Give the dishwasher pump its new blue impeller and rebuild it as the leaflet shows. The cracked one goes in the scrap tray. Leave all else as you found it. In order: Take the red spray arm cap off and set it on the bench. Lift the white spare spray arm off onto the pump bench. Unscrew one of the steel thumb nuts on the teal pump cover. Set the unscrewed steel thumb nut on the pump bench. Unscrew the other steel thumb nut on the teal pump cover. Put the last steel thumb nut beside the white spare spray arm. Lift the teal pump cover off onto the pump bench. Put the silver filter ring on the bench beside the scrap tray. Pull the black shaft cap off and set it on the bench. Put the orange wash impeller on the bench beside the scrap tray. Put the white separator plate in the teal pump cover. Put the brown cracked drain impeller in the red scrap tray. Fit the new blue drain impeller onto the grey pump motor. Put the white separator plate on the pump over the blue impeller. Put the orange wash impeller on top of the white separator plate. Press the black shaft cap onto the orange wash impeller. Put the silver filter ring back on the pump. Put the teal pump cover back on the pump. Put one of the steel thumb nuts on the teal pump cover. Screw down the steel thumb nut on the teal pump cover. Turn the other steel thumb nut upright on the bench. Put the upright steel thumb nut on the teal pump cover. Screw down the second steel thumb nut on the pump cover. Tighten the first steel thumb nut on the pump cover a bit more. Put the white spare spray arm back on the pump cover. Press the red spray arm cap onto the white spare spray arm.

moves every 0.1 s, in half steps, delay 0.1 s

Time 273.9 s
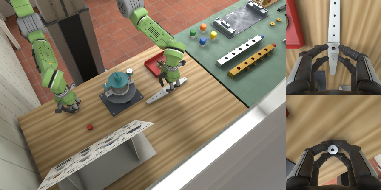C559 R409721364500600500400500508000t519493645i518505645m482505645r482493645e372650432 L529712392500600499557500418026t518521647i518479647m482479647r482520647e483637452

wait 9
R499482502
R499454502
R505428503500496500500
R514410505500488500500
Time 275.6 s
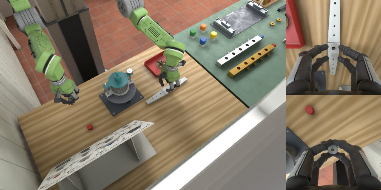C559 R416695366500600499401500488000t519493645i518505645m482505645r482493645e375640430 L529712392500600499557500418026t518521647i518479647m482479647r482520647e483637452

R571424513500446500500
R573426514500446500500
R577432515501446498500
R583446517503444499500
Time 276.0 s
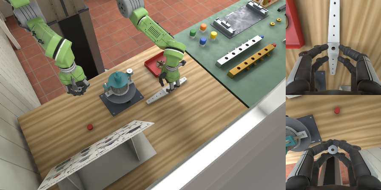C559 R431680368500600499413500451000t519493645i518505645m482505645r482493645e382631425 L529712392500600500557500418026t518521647i518479647m482479647r482520647e483637452

R588464517500446500500
R588480517500452500500
R573494517501460498500
R554504513501470498500
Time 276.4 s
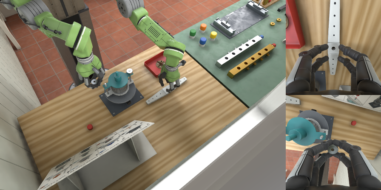C559 R450673372499600500437499423000t519493645i518505645m482505644r482493645e393626420 L529712392500600499557500418026t518521647i518479647m482479647r482520647e483637452

R533506508499482497500
R513502506499492497500
R499500502
hold
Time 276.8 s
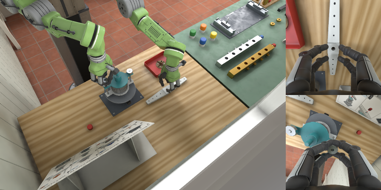C559 R456674373500600500447500416000t519495644i518503644m482505644r482493645e396625420 L529712392499600499557500418026t518521647i518479647m482479647r482520647e483637453

hold
hold
R499502497 L497512501t500502500i500498500m500498500r500503500
R499502494 L497524501t500508500i500492500m500492500r500508500
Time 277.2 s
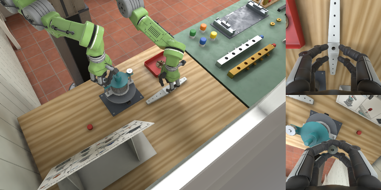C559 R456675373500600500446500416000t519495644i518503644m482505644r482493645e396626419 L529712392500600499557500418026t518521647i518479647m482479647r482520647e483637452

R498502496 L497530501t500513500i500487500m500487500r500513500
R498504499 L497528501t500513500i500487500m500487500r500513500
L496526502
R498500503 L497520501
